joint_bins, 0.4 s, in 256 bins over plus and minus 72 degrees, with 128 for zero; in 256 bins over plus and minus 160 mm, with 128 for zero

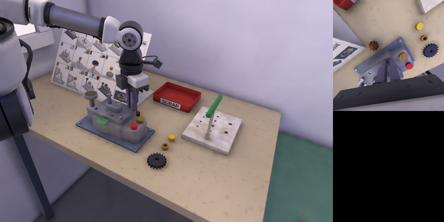R joints -66 102 96 127 84 78 -39, 623 19 101, 0 0 -100, -35 -93 0, 9. Torso joints 662. Base. Camera 124 -335 517, 74 34 -58, 47 -88 7

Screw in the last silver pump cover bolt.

128 125 127 128 130 131 208 18 128 128 128 128
